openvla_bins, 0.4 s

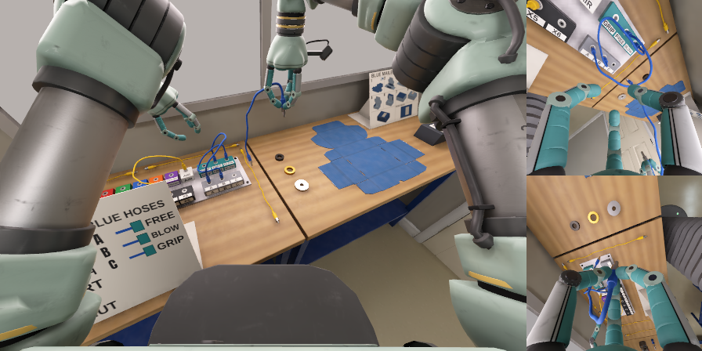R 55 -198 481, -1 69 72, -44 64 -62, 7, tips 0 -13 144, 9 5 144, -10 6 144. L -231 -143 549, 39 53 75, -15 -77 62, 45, tips 0 31 147, 27 -15 146, -26 -15 147. Base. Head 0 46. Camera 576, 0 -69 -73

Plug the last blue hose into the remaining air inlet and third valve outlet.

128 131 121 129 128 128 48 128 128 128 128 128 128 128 128 128 128 130 121 129 128 128 80 128 128 128 128 128 128 128 128 128 59 132 121 128 128
